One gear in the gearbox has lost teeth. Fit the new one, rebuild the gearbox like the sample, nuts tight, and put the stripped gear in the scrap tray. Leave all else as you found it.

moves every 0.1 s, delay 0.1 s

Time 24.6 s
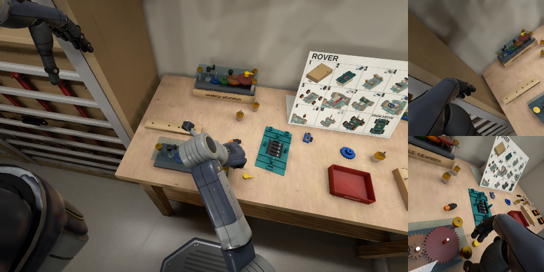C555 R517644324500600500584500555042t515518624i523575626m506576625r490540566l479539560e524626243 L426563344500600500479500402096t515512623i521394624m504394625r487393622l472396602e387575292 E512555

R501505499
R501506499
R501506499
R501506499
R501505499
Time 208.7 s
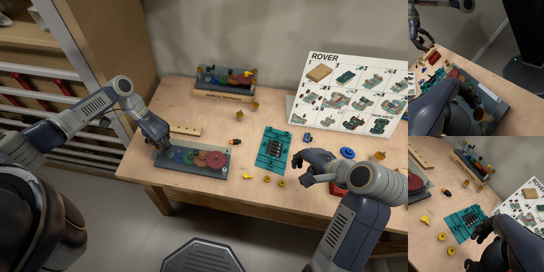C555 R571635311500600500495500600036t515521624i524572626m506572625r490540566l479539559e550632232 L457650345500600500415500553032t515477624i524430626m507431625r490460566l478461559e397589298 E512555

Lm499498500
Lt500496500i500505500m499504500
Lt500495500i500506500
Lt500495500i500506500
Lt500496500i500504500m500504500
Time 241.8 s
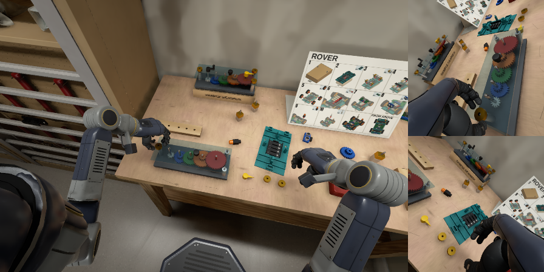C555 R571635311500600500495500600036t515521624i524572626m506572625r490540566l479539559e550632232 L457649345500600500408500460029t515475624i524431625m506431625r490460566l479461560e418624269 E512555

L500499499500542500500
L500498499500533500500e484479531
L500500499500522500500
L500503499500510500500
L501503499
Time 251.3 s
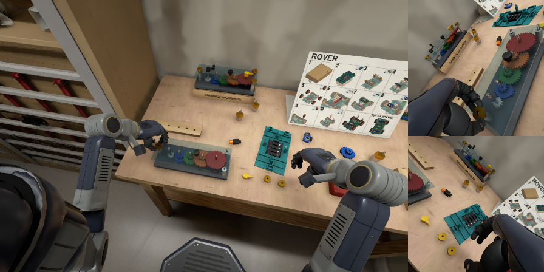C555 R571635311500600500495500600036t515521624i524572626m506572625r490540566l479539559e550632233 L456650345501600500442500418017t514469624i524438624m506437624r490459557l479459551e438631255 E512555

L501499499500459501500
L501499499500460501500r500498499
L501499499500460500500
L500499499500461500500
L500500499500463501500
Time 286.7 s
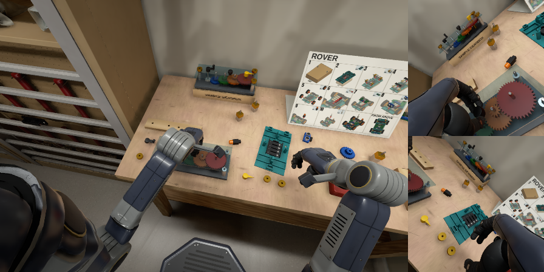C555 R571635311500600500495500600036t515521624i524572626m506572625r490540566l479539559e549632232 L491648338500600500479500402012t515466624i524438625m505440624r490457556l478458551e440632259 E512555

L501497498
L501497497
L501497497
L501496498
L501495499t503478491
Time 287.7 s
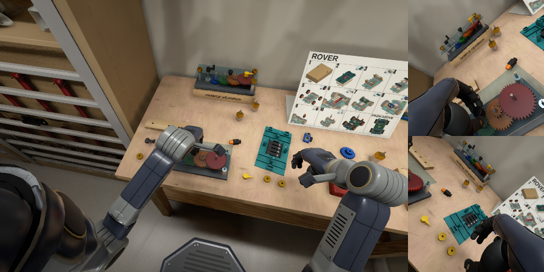C555 R571635311500600500495500600036t515521624i524572626m506572625r490540566l479539559e550632232 L491645338500600500479500402012t514466624i524438625m505440625r490457556l478458551e438631262 E512555

L502495498
L502495498
L502494498
L503493498
L503492498
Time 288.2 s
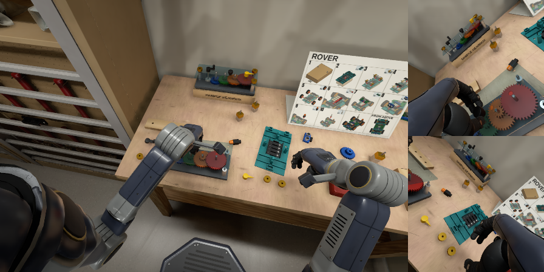C555 R571635311500600500495500600036t515521624i524572626m506572625r490540566l479539559e550632232 L490643338499600500479500402012t514466624i524438625m505440625r490457556l478458551e436630266 E512555

L503491497
L504492497
L503495498
Lt502485495i498511496m501506497
hold
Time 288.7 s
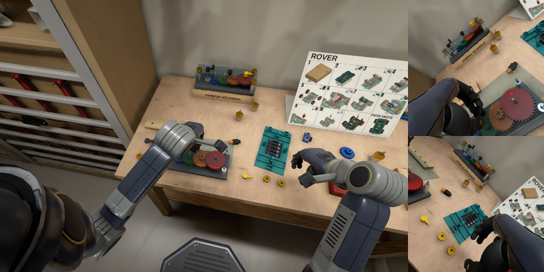C555 R571635311500600500495500600036t515521624i524572626m506572625r490540566l479539559e549632232 L491640337500600500478500402012t514466624i524438625m505440624r490457556l478458551e434630269 E512555

L498498499t502483494i498512496m500507497
Lt502479492i498513495m500508496
L499499500t504471488i497517494m500512494
L499499505t504469486i497518493m500513493
L498498511m499514493
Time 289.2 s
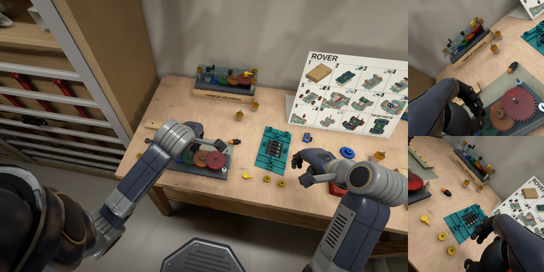C555 R571635311500600500495500600036t515521624i524572626m506572625r490540566l479539559e549632232 L491640339500600500479500402012t515466624i524438625m507440624r490457556l478458551e434629270 E512555

L496496517501500501500t504471487m499513494
L495496522501499502500t504473488i496516493m499512494
L495497525t503476490i496515494m500510495
L494498526501500501500t503478491
L492500527i498514495m500509496e492491518
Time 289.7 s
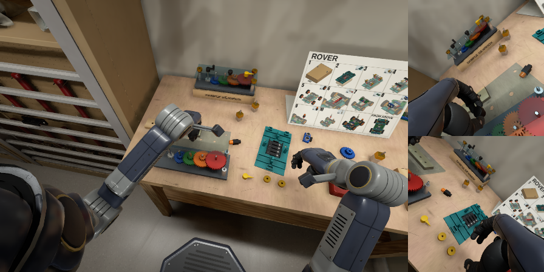C555 R571635311500600500495500600036t515521624i524572626m506572625r490540566l479539559e549632232 L488639351497600501479500402012t514466624i523438625m506440624r490457556l478458551e431625282 E512555

L491501527501499501500
L491501527
L492501528501500500500
L490500529502500500500
L489499529t503479492
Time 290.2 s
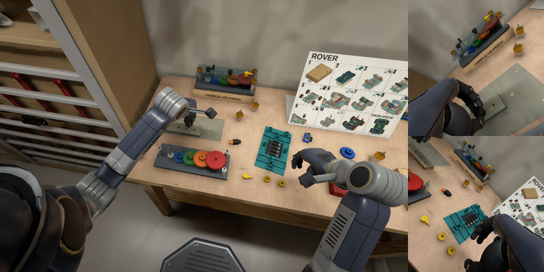C555 R571635311500600500495500600036t515521624i524572626m506572625r490540566l479539559e549632232 L483640368496600502480501402012t515466624i524438625m506440624r490457556l478458551e428620290 E512555

L491500529501499501500
L492502529e497487519
L494506527
L495510526
L496512525
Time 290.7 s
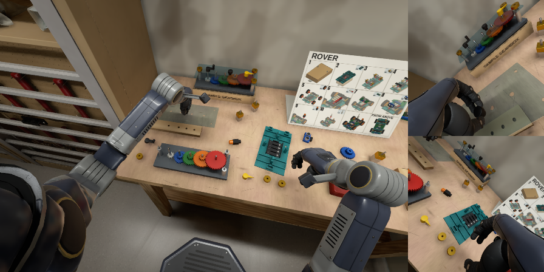C555 R571635311500600500495500600036t515521624i524572626m506572625r490540566l479539559e549632232 L479643384495600502481501402012t515466624i524438625m506440624r490457556l478458551e428614299 E512555

L496512524
L496512524
L495512525
L495512523
L496513519
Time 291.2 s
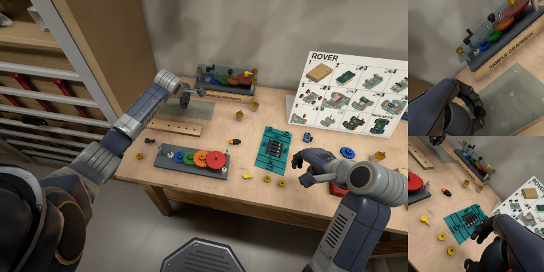C555 R571635311500600500495500600036t515521624i524572626m506572625r490540566l479539559e549632232 L476651398495600502481501402012t515466624i524438625m506440624r490457556l478458551e431609306 E512555

L497513511
L499514503
L500514501
L500513501
L500511501
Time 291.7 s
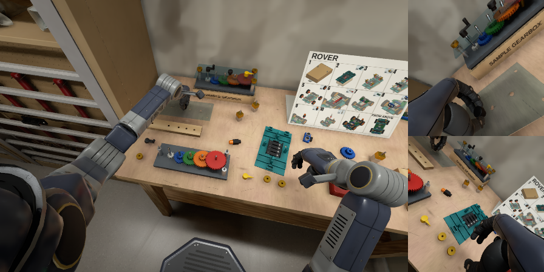C555 R571635311500600500495500600036t515521624i524572626m506572625r490540566l479539559e549632232 L476659402495600503481502402012t515466624i524438625m506440624r490457556l478458551e433609307 E512555

L500507500
L500503499
hold
hold
hold
L500499499
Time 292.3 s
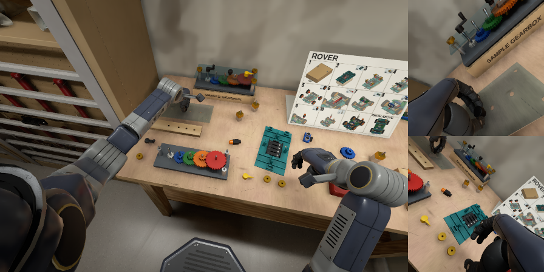C555 R571635311500600500495500600036t515521624i524572626m506572625r490540566l479539559e549632232 L476662403495600503481502402012t515466624i524438625m506440624r490457556l478458551e434609307 E512555

L500500499
L500502499e499497503
L501503499
L500502499
L499503499
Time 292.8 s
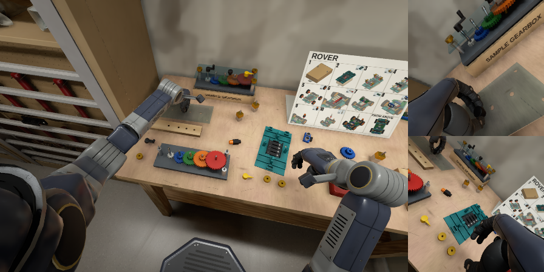C555 R571635311500600500495500600036t515521624i524572626m506572625r490540566l479539559e549632232 L476663403495600503481502402012t515466624i524438625m506440624r490457556l478458551e434609307 E512555

L499502499499500499500
L500501499
L500500499500500499500
L500500498500500499500t504478492i497515495
L500499498
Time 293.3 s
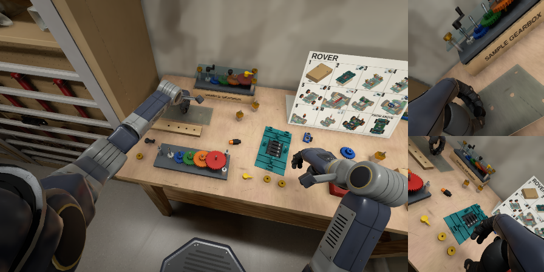C555 R571635311500600500495500600036t515521624i524572626m506572625r490540566l479539559e549632232 L475665403497600502481501402012t515466624i524438625m506440624r490457556l478458551e434609307 E512555

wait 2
L500499499t502489497i499507498m500504498
Lt500500499i501500500m500500501
Lt500501500i500498500m500498500
Lt500502500i499497500m500497500
Lt500503500i499496500m500496500
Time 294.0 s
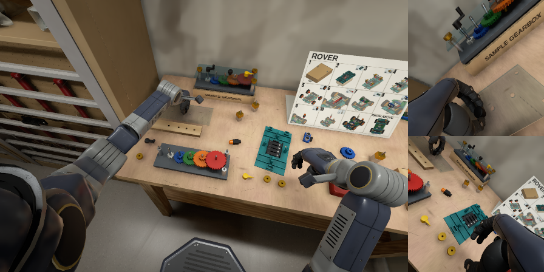C555 R571635311500600500495500600036t515521624i524572626m506572625r490540566l479539559e549632232 L475665403497600502481501402017t515469624i524436625m506438625r490457556l478458551e434609307 E512555

Lt500508500i500492500m500492500r500501502l500501501
Lt500510500i500492500m500490500r500500504l501503503
Lr500501505l500501504
Lr500501503l500501503
Lm500498501r501503504l501501505
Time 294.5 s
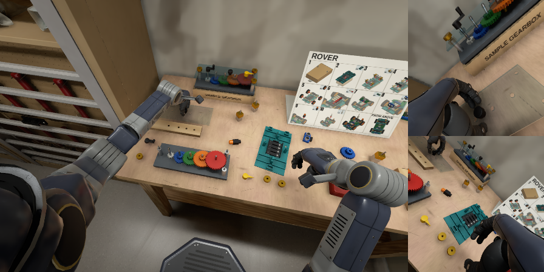C555 R571635311500600500495500600036t515521624i524572626m506572625r490540566l479539559e549632232 L475665403497600502481501402037t514479624i524427625m506428625r490458561l478460555e434609307 E512555

hold
Lr500501504l501500504
Ll500500502
hold
hold
L500495499500500499500t501509500i500491500m500492500r500500501
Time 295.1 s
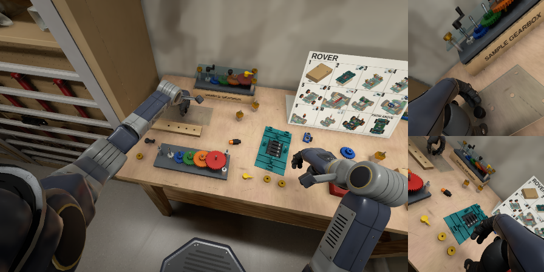C555 R571635311500600500495500600036t515521624i524572626m506572625r490540566l479539559e549632232 L475665403497600502481501402038t514480624i524427625m506426626r490460565l479461560e434609307 E512555

L500490499t501517500i500483500m500483500
L500485499499500499500t500524500i500476500m500477500
L499483499m500482500
L500481498499501499500m500490499
L503479493
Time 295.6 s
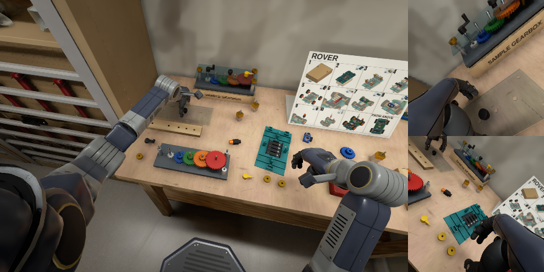C555 R571635311500600500495500600036t515521624i524572626m506572625r490540566l479539559e549632232 L475658402499600500481500402087t515504624i524402626m506402626r490460566l479461560e432608308 E512555

L507477482500501499500
L510478472
L512477466500501500500
L513478464e494507489
L516486464
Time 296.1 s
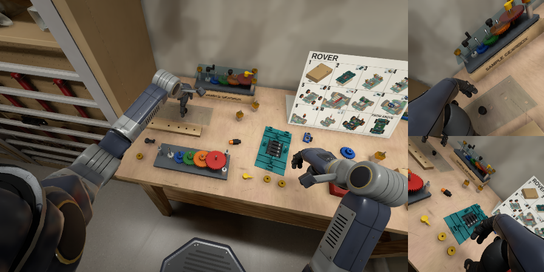C555 R571635311500600500495500600036t515521624i524572626m506572625r490540566l479539559e549632232 L480646390500600501479501402090t515505624i524401625m506400625r490460566l479461560e429612301 E512555

L519494464
L520498462
L520498460
L520498461
L519498462
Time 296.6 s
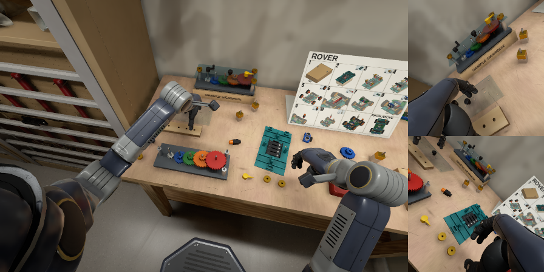C555 R571635311500600500495500600036t515521624i524572626m506572625r490540566l479539559e549632232 L491643369500600501479501402090t515505624i524401625m506400625r490460566l479461560e431620292 E512555

L519499462e505508490
L520499463
L520499463
L519498462
L517500466
